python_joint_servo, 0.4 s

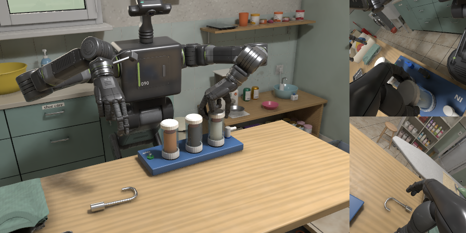R joints 98 55 -66 100 -109 88 -139, 548 -282 201, 0 0 -100, 100 0 0, 90, tips 15 -6 125, 24 99 126, 7 99 126, -10 40 66, -21 39 60. L joints 103 28 -86 72 128 -84 -67, 506 70 141, -1 0 -100, 39 92 0, 50, tips 15 -11 125, 24 -75 126, 6 -76 125, -10 -41 57, -22 -41 51. Torso joints 233. Camera 1401 -472 576, -85 37 -39, 41 91 -3
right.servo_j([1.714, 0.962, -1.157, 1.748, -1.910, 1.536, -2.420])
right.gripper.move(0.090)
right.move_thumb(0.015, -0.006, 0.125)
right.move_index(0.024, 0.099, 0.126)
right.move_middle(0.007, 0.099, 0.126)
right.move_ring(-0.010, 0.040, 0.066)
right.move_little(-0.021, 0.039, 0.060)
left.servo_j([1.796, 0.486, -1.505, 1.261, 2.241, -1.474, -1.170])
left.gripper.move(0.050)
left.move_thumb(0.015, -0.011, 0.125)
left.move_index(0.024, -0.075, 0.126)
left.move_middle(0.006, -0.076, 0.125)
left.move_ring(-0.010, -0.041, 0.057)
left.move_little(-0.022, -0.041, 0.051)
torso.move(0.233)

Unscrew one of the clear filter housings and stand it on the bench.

right.servo_j([1.713, 0.961, -1.157, 1.748, -1.911, 1.536, -2.420])
right.move_middle(0.007, 0.100, 0.126)
left.servo_j([1.829, 0.580, -1.544, 1.424, 2.165, -1.264, -0.859])
left.gripper.move(0.035)
left.move_thumb(0.016, -0.033, 0.121)
left.move_index(0.023, -0.062, 0.123)
left.move_middle(0.006, -0.065, 0.122)
left.move_ring(-0.011, -0.042, 0.057)
left.move_little(-0.021, -0.041, 0.051)
